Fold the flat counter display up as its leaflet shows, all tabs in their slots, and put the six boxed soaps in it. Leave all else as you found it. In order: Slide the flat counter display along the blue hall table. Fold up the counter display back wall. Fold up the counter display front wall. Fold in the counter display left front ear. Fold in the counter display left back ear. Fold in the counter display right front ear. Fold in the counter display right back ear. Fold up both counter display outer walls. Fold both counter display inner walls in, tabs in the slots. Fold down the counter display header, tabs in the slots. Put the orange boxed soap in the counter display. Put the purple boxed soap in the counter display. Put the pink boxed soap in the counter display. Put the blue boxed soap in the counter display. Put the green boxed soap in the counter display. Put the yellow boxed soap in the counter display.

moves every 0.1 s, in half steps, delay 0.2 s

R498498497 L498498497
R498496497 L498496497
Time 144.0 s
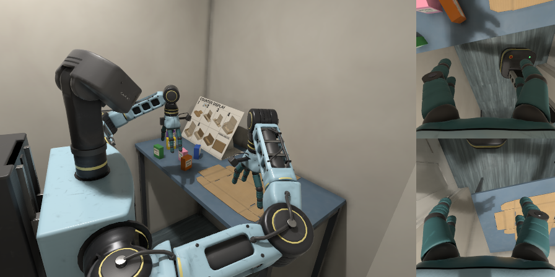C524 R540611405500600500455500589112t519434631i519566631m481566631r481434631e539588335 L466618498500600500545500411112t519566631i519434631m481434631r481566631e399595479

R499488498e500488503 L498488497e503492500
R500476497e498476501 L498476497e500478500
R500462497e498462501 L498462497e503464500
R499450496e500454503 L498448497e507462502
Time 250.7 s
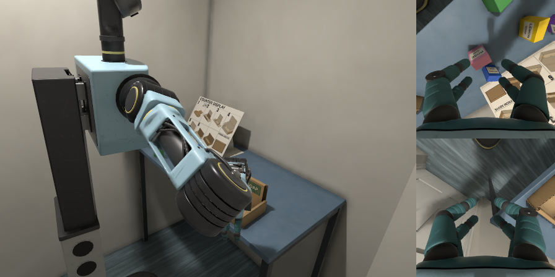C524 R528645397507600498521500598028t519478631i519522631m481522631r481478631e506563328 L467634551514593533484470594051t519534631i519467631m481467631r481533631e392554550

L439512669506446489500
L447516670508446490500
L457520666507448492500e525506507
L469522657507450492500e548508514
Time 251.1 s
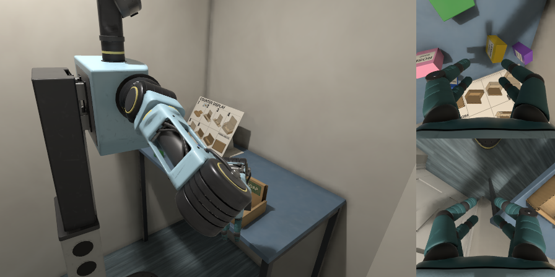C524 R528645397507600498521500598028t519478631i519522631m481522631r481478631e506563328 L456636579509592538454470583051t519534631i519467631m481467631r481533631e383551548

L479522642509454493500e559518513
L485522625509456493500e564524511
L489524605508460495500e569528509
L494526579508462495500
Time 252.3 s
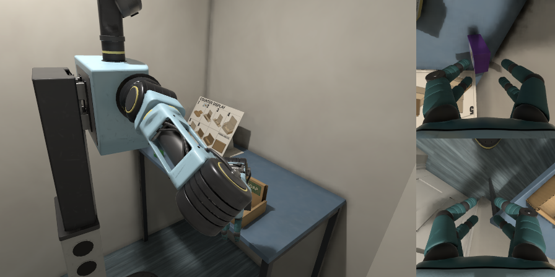C524 R528645397507600498521501598028t519478631i519522631m481522631r481478631e506563328 L448645620492588546416469545051t519534631i519467631m481467631r481533631e402558550

hold
L498522499500506500500
L496542499500512500500i500501500m500501500r500499500
L496552499t500496500i500506500m500507500r500494500
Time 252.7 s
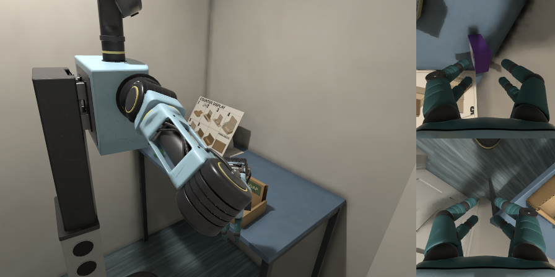C524 R528645397507600498521501598028t519478631i519522631m481522631r481478631e506563328 L448646620492588546417469546051t519534631i519467631m481467631r481533631e402558550

L499546497i500504500m500505500r500496500
L499532497t500495500i500505500r500496500
L499518497t500498500m500503500r500497500
L499508497t500494499i500510498m500510498r500490498
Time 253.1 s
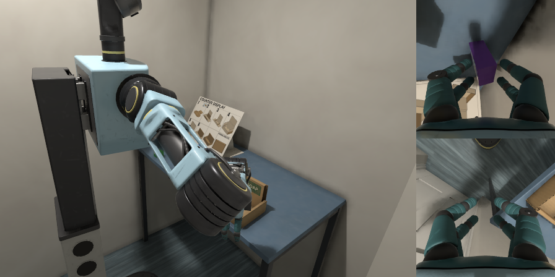C524 R528645397507600498521501598028t519478631i519522631m481522631r481478631e506563328 L448654620495588546419469550044t519531631i519470631m481471631r481530631e405562550

Lt500498500i500504500m500504500r500496500
Lt500493499i500510498m500510498r500490498
Lt500497501i500497501m500503501r500502501
Lt500497501i500497501m500500501
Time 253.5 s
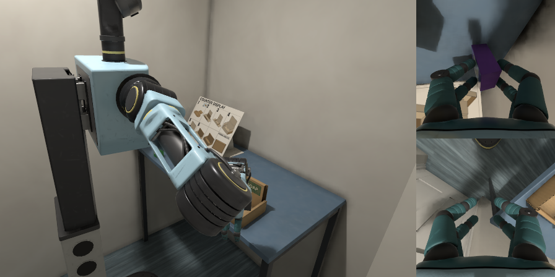C524 R528645397507600498521501598028t519478631i519522631m481522631r481478631e506563328 L448655620495588546419469550034t519526630i519476630m481477630r481524630e406564549

Lt500501501i500500501r500500501
Lt500497499i500508498m500507498r500492498
Lt500492497i500516496m500514495r500484496
Lt500489496i500518494m500518493r500482494
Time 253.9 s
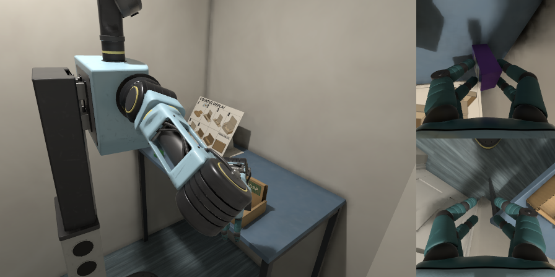C524 R528645397507600498521501598028t519478631i519522631m481522631r481478631e506563328 L448655620495588546419469550033t519524631i519475631m481477631r481525631e406564549

Lt500491497
hold
hold
L499472497
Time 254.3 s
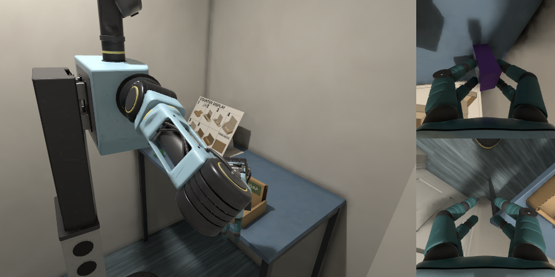C524 R528645397507600498521501598028t519478631i519522631m481522631r481478631e506563328 L448655620495588546419469550027t519522630i519479630m481479630r481522630e406564549

L503446493500502500500
L512422473500510500500
L525410445500520500500
L540402417500528500500
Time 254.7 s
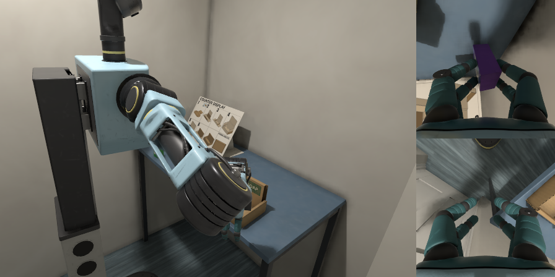C524 R528645397507600498521501598028t519478631i519522631m481522631r481478631e506563328 L448651619495588546419469550027t519521630i519479630m481479630r481522630e404562550

L552400396500532500500
L563400378500534500500
L569406366500538500500
L573416356500540500500
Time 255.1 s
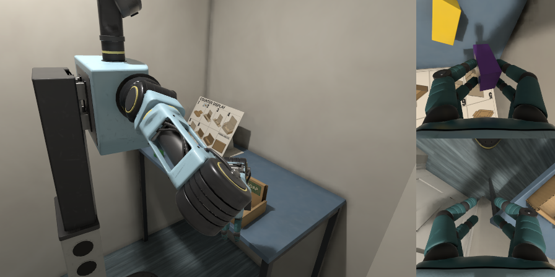C524 R527645397507600498521501598028t519478631i519522631m481522631r481478631e506563328 L455635606502588547428469562027t519521630i519479630m481479630r481522630e393554550

L577430350498542499500
L580446342498544499500e515490506
L582456338498546499500e533494508
L582466336500548500500
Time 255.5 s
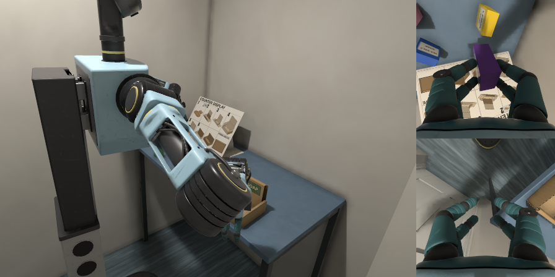C524 R528645397507600498521501598028t519478631i519522631m481522631r481478631e506563328 L468622583513588546443469576027t519521630i519479630m481479630r481522630e389550549

L583472335500550500500
L583480335500550500500
L583484335497552501500
L584490333497552501500e604512501
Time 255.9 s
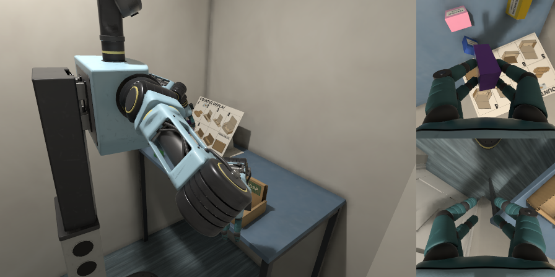C524 R528645397507600498521501598028t519478631i519522631m481522631r481478631e506563328 L483616557525588541466468588026t519521630i519479630m481479630r481522630e395550551

L584492333498552499500e614510493
L583494335498552499500
L581496334498552499500
L581498334498552499500
